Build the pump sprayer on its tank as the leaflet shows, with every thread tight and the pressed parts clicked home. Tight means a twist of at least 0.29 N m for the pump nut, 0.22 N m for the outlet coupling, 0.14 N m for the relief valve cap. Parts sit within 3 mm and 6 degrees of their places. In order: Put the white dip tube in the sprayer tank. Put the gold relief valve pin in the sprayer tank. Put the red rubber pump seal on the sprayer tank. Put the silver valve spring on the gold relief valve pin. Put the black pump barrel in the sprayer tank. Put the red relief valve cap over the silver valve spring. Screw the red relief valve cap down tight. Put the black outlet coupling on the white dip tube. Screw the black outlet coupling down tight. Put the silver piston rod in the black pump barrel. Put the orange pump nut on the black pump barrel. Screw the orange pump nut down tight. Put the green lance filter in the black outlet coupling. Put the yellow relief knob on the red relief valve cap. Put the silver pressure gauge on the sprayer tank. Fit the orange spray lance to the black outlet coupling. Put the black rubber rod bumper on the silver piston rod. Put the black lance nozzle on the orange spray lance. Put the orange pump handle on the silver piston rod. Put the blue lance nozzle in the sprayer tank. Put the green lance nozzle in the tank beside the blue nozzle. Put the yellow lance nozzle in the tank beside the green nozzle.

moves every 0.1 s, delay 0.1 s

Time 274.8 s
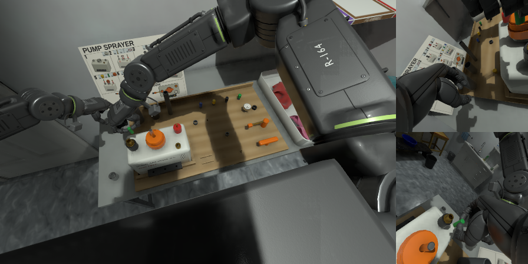C561 R445611310498600499410497457001t514527591i516545592m505537556r492534551l483533546e533534327 L420625332500600500444500417021t512477605i520444605m505444605r492466555l482467550e378554251 E485561

R498504495
hold
hold
hold
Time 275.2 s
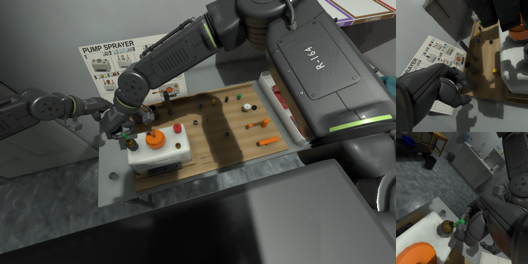C561 R444613308497600498410496457001t514527591i516545592m505537556r492534551l483533546e531535326 L420625332500600500443500417021t512477605i520444605m505444605r492466555l482467550e378554251 E485561

hold
hold
R503500499
hold
hold
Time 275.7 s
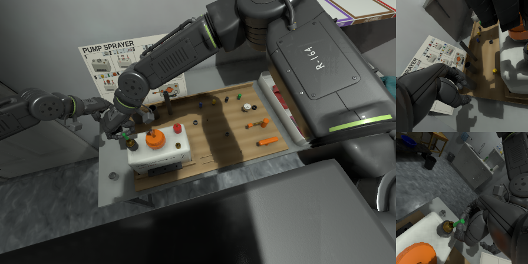C561 R444613308497600498410496457001t514527591i516545592m505537556r492534551l483533546e532535326 L420625332500600500444500417021t512477605i520444605m505444605r492466555l482467550e378554251 E485561

hold
hold
R501500497501500501500
R501502495
hold
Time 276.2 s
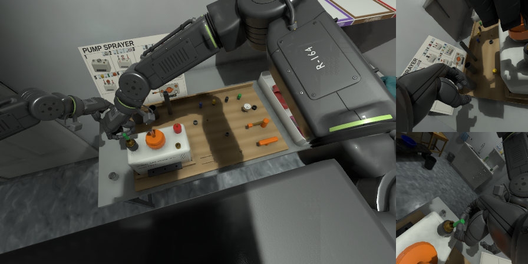C561 R445613308497600498410496457001t514527591i516545592m505537556r492534551l483533546e531535326 L420625332500600500444500417021t512477605i520444605m505444605r492466555l482467550e378554251 E485561

R501501497500500501500
hold
hold
hold
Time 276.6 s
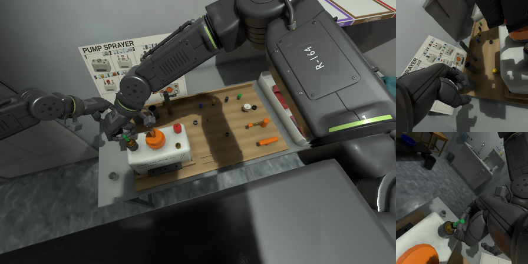C561 R444614307496600499410495457001t514527591i516545592m505537556r492534551l483533546e531535326 L420625332500600500444500417021t512477605i520444605m505444605r492466555l482467550e378554251 E485561

hold
R502500498
R502502498
R501504498
R501505499
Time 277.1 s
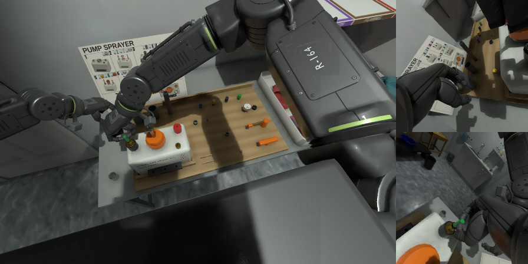C561 R444615307496600499410495457001t514527591i516545592m505537556r492534551l483533546e531535326 L420625332500600500444500417021t512477605i520444605m505444605r492466555l482467550e378554251 E485561

R501505499
hold
hold
hold
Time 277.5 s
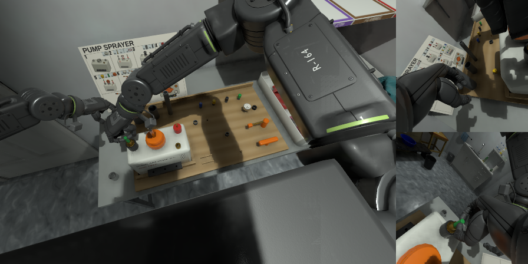C561 R444616307496600499410495457001t514527591i516545592m505537556r492534551l483533546e531536326 L420625332500600500444500417021t512477605i520444605m505444605r492466555l482467550e378554251 E485561

hold
R502502499
R501505499
R501507499
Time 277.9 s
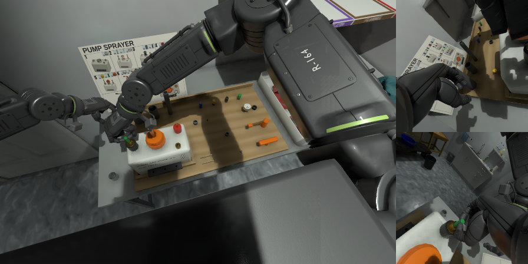C561 R444617307496600499410495457001t514527591i516545592m505537556r492534551l483533546e531537326 L420625332500600500444500417021t512477605i520444605m505444605r492466555l482467550e378554251 E485561

R501507499
hold
hold
hold
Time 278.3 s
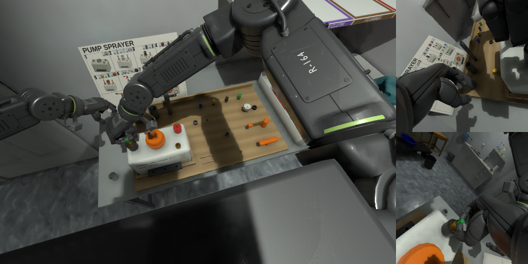C561 R444618307496600499410495457001t514527591i516545592m505537556r492534551l483533546e530538327 L420625332500600500444500417021t512477605i520444605m505444605r492466555l482467550e378554251 E485561

hold
Rt500502499i500498499 Lt500503500i500497500m500497500
Rt501500500i500499500
Rt500499500i500501500
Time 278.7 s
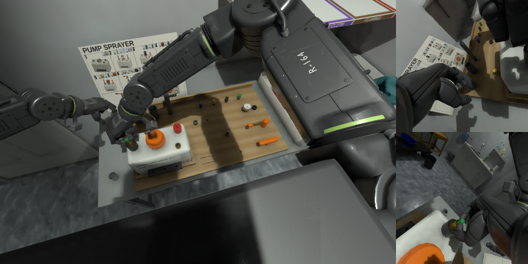C561 R444618307496600499410495457002t514527591i516546592m505537556r492534551l483533546e530538327 L420625332500600500444500417025t512479605i520442605m505442605r492466555l482467550e378554251 E485561

Rt500498500i500502500
Rt500498500i500503500
Rt500497500i500503500
Rt500494500i499510499m500500502r500500502l500500501
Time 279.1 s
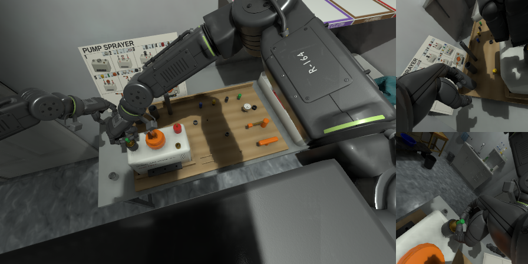C561 R444618307496600499410495457006t514524591i516548593m505537556r492534551l483533546e530538327 L420625332500600500444500417026t512480605i520441605m505441605r492466555l482467550e378554251 E485561

Rt500496500m500500504r500500503
Rt500499500m500500505r500500503
Ri499502500m500500504r500500503l500500501
Rt500502500l500500501
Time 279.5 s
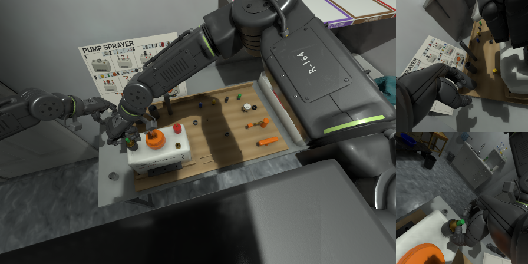C561 R444618307496600499410495457013t514521591i514557592m505536561r492534554l482533547e530538327 L420625332500600500444500417026t512480605i520441605m505441605r492466555l482467550e378554251 E485561

Rl500500501
Rm500500501l500500501
Rl500500501
Rl500500502
hold
R501494499e500495499
R502483499
R507475504500505500500
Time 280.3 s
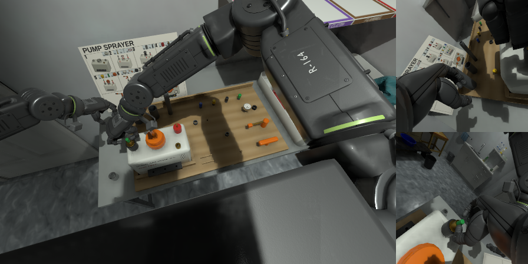C561 R444617307496600499410495458012t514522591i514557592m505536562r492534555l482533550e530536326 L420625332500600500444500417026t512480605i520441605m505441605r492466555l482467550e378554251 E485561

R518474514500514499500
R531484527500523499500e526467497 L507504499501503500500
R544496539500528498500e531471497 L517513500502510501500
R549507543499529498500e529478497 L525521501503517501500
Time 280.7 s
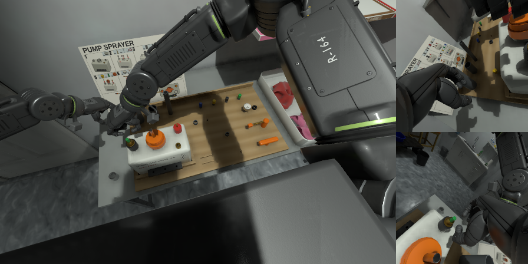C561 R453610316497600500402497479012t514522591i514557592m505536562r492534555l482533550e538525325 L422626333500600501440501420026t512480605i520441605m505441605r492466555l482467550e378555252 E485561

R547513543499526498500e520480495 L529524502503521501500
R543515539499522498500e516488497 L528524502503523501500
R544516540500521498500e537514508 L527524501504526501500
R549518543500522498500e562541515 L528525501504529502500
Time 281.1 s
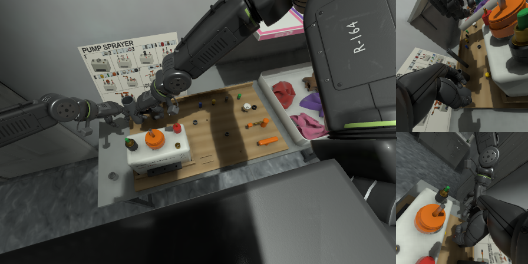C561 R466614328498600499400498505012t514522591i514557592m505536562r492534555l482533550e546520324 L430634333499600504423502436027t512480605i520441605m505441605r492466555l482467550e381561259 E485561

R554521548501524499500e574557513 L531526502505531502500
R557522550501523499500e569558504 L533526502505532502500
R552519544501519498500e555549497 L531526501505533502500
R543514535500514498500e542533493 L528525500505533502500
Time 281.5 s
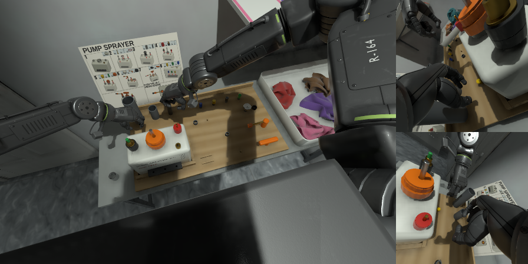C561 R486623347500600499406500535012t514522591i514557592m505536562r492534555l482533550e571539327 L441645334500599510404502474027t512480605i520441605m505441605r492466555l482467550e388570266 E485561

R528508522500508499500e522519495 L524525501505532501500
L521525501505531501500
L517523501505528501500
R500499499 L512520500504523501500
